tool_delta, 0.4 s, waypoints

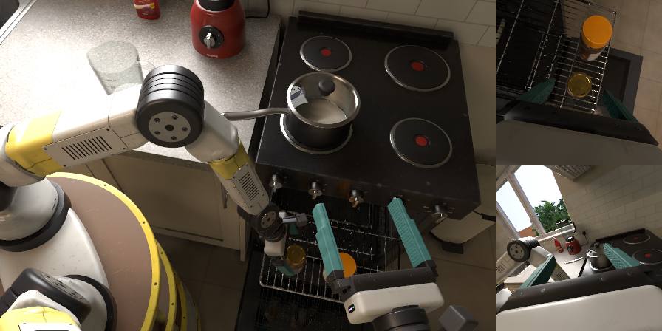R 168 482 215, -15 7 99, 98 14 14, 110. L 137 1008 326, 40 92 -7, -16 0 -99, 110. Camera 1434, 1 86 52, 100 -1 0

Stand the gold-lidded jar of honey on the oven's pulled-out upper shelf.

R500500500500500500500 L510500428501499500500
